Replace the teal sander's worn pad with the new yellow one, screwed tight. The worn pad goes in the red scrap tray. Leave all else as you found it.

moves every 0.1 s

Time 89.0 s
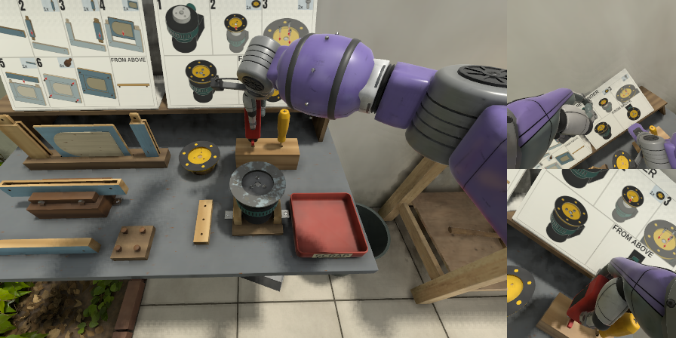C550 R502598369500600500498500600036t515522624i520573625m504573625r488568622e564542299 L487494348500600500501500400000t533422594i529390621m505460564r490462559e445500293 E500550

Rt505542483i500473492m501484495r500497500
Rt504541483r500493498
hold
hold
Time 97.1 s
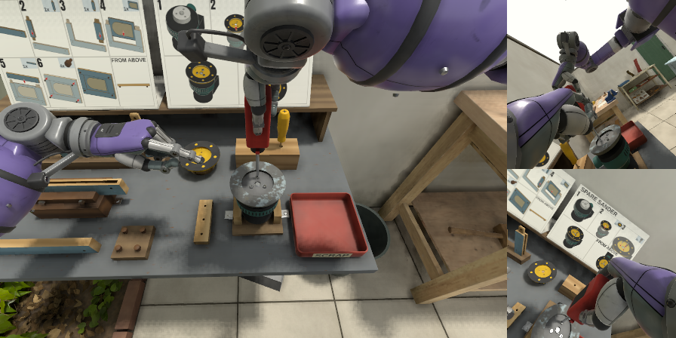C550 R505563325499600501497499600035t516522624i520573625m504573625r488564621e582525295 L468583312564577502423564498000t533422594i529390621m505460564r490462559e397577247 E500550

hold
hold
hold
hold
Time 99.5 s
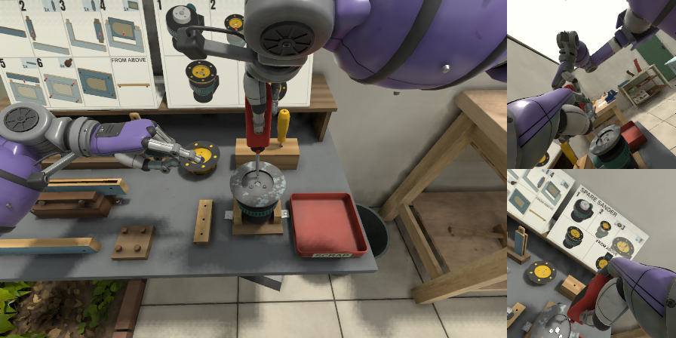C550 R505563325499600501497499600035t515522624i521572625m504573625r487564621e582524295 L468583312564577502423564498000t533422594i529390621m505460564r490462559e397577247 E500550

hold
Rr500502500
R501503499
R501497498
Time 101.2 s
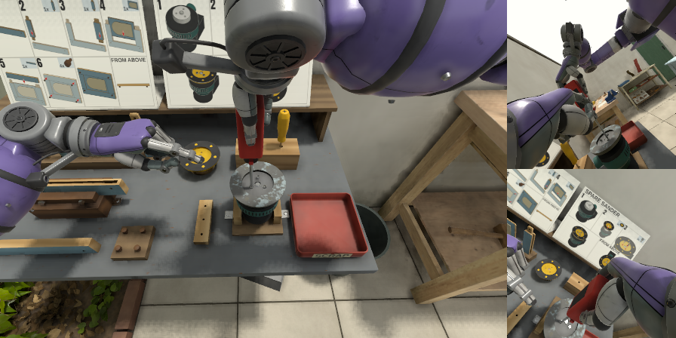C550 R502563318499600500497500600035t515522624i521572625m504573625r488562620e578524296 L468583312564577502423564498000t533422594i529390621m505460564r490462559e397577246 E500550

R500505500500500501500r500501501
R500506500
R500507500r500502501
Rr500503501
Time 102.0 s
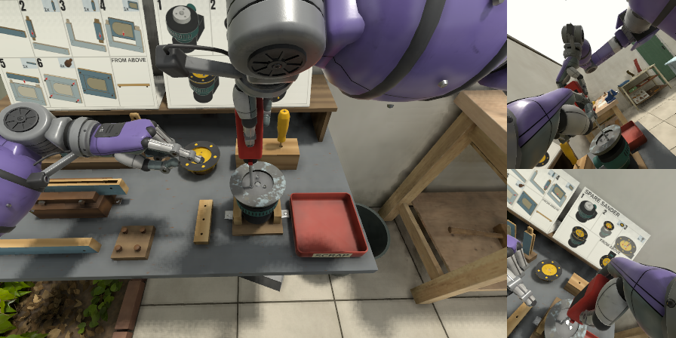C550 R502564318498600501497499600035t515522624i521572625m504573625r488564621e579525297 L468583312564577502423564498000t533422594i529390621m505460564r490462559e397577247 E500550

Rr500498499
Rr500495499
R500505500
Rr501500500
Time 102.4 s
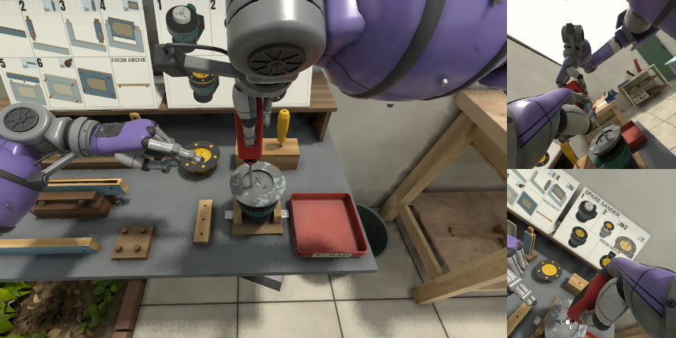C550 R502564318498600501497499600035t515522624i521572625m504572625r487561620e579525297 L468583312564577502423564498000t533422594i529390621m505460564r490462559e397577247 E500550

Ri499472490r500506502
hold
Rr500503501
Rr500499499
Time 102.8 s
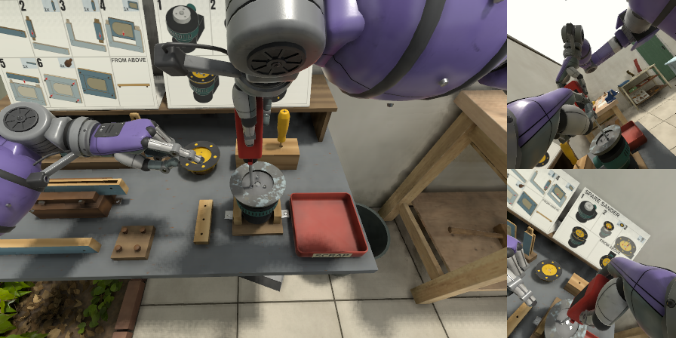C550 R502563318498600501497499600035t515522624i521572625m504572625r488565622e579525297 L468583312564577502423564498000t533422594i529390621m505460564r490462559e397577247 E500550

hold
Ri500473491r500497499
Rr500496499
hold
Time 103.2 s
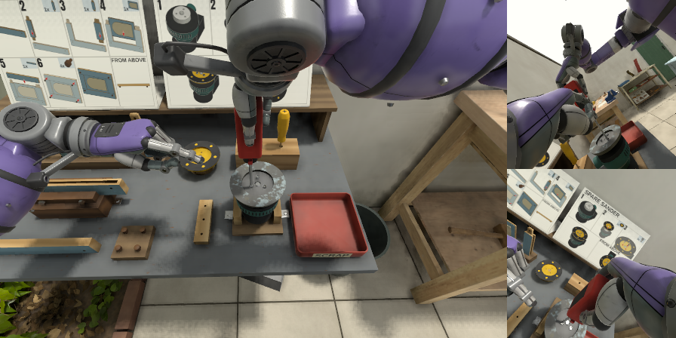C550 R502563318498600501497499600035t515522624i522572625m505573625r488562620e579525297 L468583312564577502423564498000t533422594i529390621m505460564r490462559e397577247 E500550

R501506500r500501500
Rr500505501
hold
R500506499r500499500
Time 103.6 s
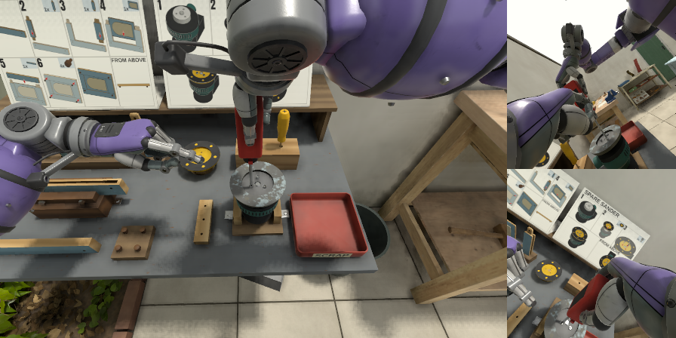C550 R502563318498600501497499600035t515522624i522572625m505573625r488566621e579525297 L468583312564577502423564498000t533422594i529390621m505460564r490462559e397577247 E500550

Rr500495499
R500505500
Rr500501500
R500506500r500505501
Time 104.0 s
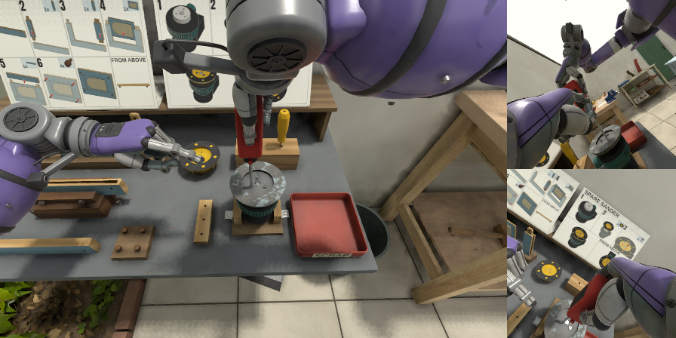C550 R502563318498600501497499600035t515522624i522572625m505573625r488562620e579525297 L468583312564577502423564498000t533422594i529390621m505460564r490462559e397577247 E500550

hold
Rr500499500
Rr500495499
hold
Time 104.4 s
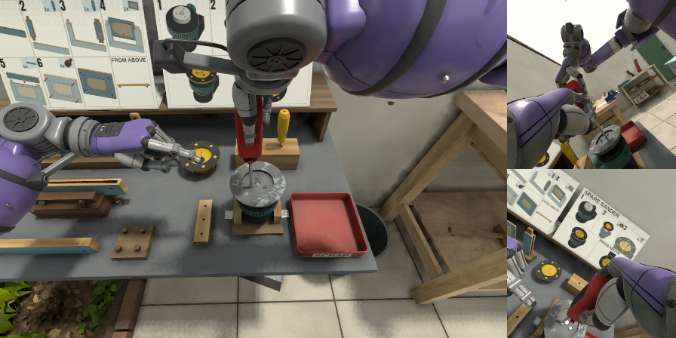C550 R502563318498600501497499600035t515522624i523572625m505573625r488562621e579525297 L468583312564577502423564498000t533422594i529390621m505460564r490462559e397577247 E500550

R501505499r500501500
Rr500505501
R500506500
Rr500499500
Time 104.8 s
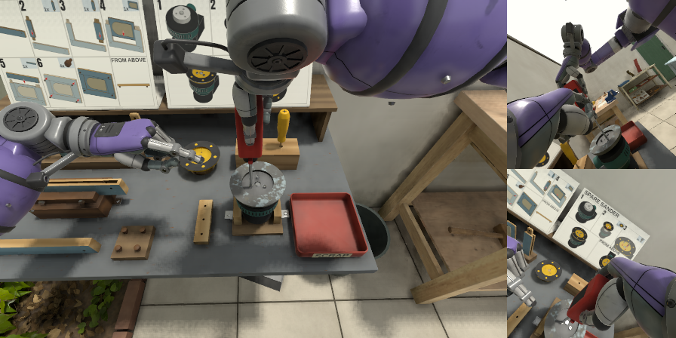C550 R502563318498600501497499600035t515522624i523572625m505573625r487565621e579525297 L468583312564577502423564498000t533422594i529390621m505460564r490462559e397577247 E500550

Rt505541484r500495499
hold
Rr500501500
Rr500505501
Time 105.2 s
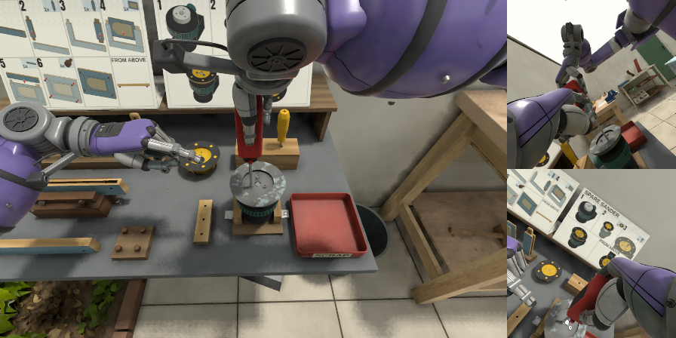C550 R502563318498600501497499600035t515522624i523572625m505573625r487562621e579525297 L468583312564577502423564498000t533422594i529390621m505460564r490462559e397577247 E500550

hold
Ri498472490r501500500
Rr500495499
hold
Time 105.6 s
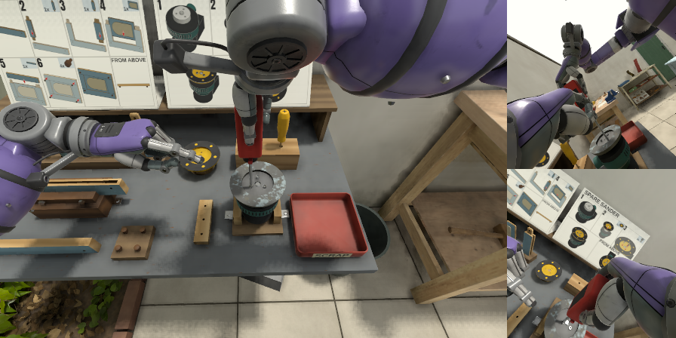C550 R502563318498600501497499600035t515522624i523572625m505572625r488562621e579525297 L468583312564577502423564498000t533422594i529390621m505460564r490462559e397577247 E500550

Rr500499500
R501502500t506541483r500505501
R501496500
R505492501r500502500
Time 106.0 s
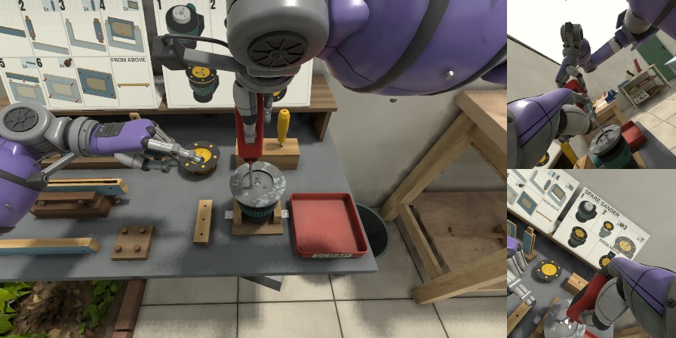C550 R502562318498600500497500600035t516522624i523572625m505572625r488565621e579524296 L468583312564577502423564498000t533422594i529390621m505460564r490462559e397577246 E500550

R512491501r500495499
R517495500
R517500500499500500500
R511502500t504541483r500504501
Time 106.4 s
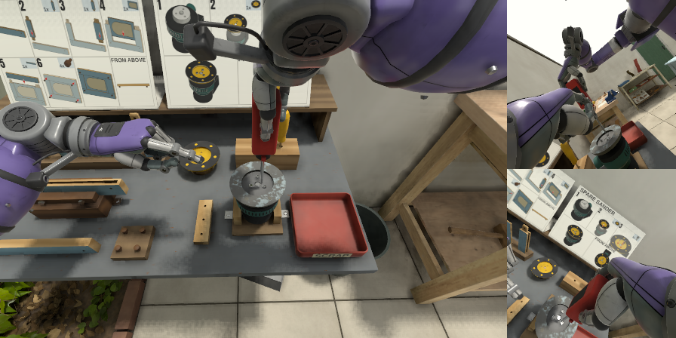C550 R509561318498600499497501600035t516522624i523572625m505572625r488560620e585524294 L468583312564577502423564498000t533422594i529390621m505460564r490462559e397576246 E500550

R504500500
hold
R500499500r500499500
Rr500497499
R501501501
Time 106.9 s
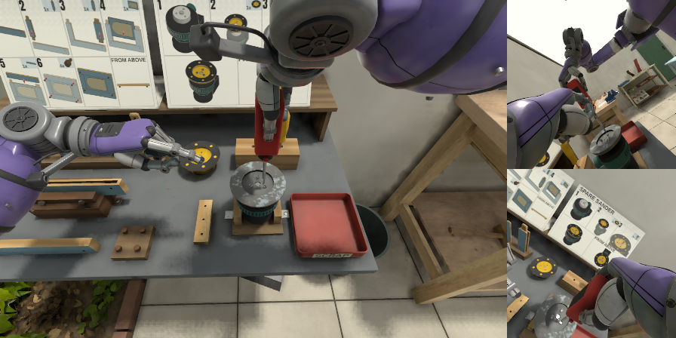C550 R509561318498600499497501600035t516522624i523572625m505572625r488564621e586524293 L468583312564577502423564498000t533422594i529390621m505460564r490462559e397577246 E500550

R503504502r500501500
R503506502
R501506500
R500506499i497472490r500499500
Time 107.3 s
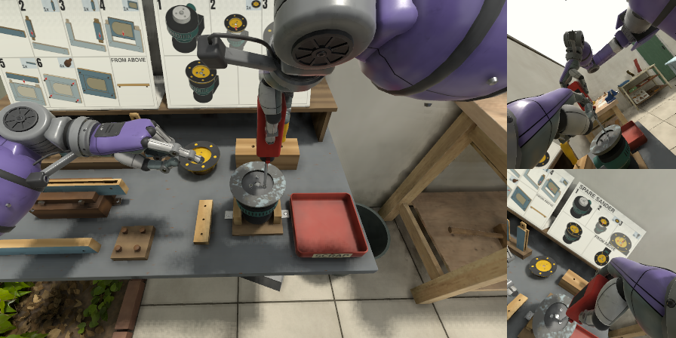C550 R510563319498600499497501600035t516522624i523572625m505572625r488564621e587526293 L468583312564577502423564498000t533422594i529390621m505460564r490462559e397577246 E500550

R500506500
R500507500
Rr500501500
hold
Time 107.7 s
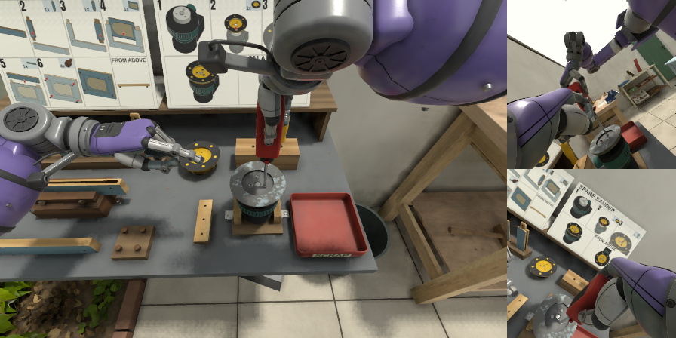C550 R510564319498600500497500600035t517522624i520572625m504572625r488563621e587527293 L468583312564577502423564498000t533422594i529390621m505460564r490462559e397577247 E500550

hold
hold
R501506499t502541484r501500500
R501505500
